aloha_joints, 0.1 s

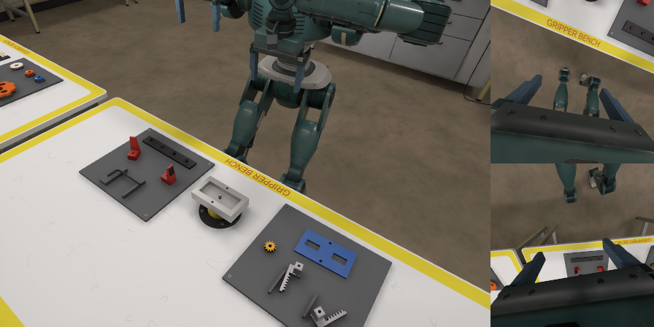R joints 100 43 -61 122 -62 115 -93, 312 -163 1109, 0 0 -100, 0 100 0, 110. L joints 109 39 -90 110 -71 96 -107, 396 127 1048, 0 0 -100, 0 -100 0, 110. Torso joints 355. Base. Camera 1090 421 1459, -64 -34 -68, -49 87 3
[1.910, 0.673, -1.562, 1.923, -1.244, 1.684, -1.870, 1.00, 1.747, 0.755, -1.063, 2.134, -1.089, 2.010, -1.619, 1.00, 0.355, 0.000, 0.000, 0.000]

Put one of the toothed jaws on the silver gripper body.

[1.909, 0.675, -1.563, 1.922, -1.245, 1.683, -1.874, 1.00, 1.747, 0.751, -1.065, 2.131, -1.091, 2.010, -1.619, 1.00, 0.355, 0.015, 0.013, -0.008]
